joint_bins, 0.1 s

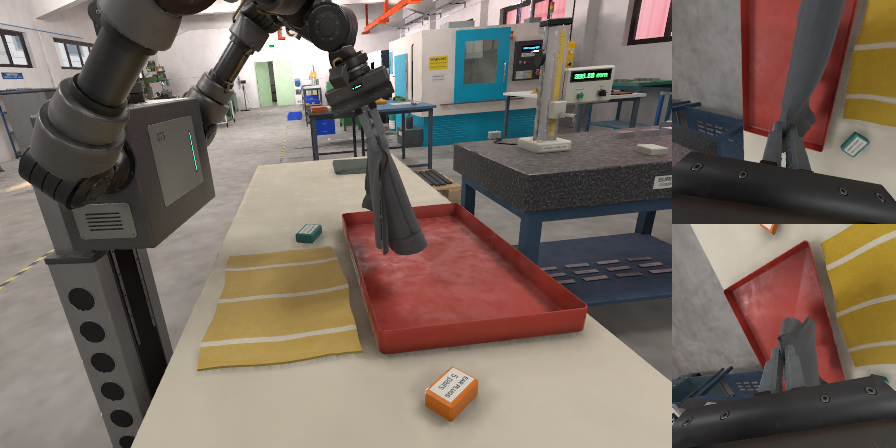R joints 136 15 -115 94 -71 24 77, 580 -136 322, 34 1 -94, -94 0 -34, 6. L joints 143 5 -127 92 -55 31 -93, 578 85 321, 34 0 -94, -94 0 -34, 7. Torso joints 644. Base. Camera 552 -872 444, -8 93 -35, 100 6 -7

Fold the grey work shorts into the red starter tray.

128 128 128 128 128 128 128 10 128 128 128 128 128 128 128 11 128 130 128 135
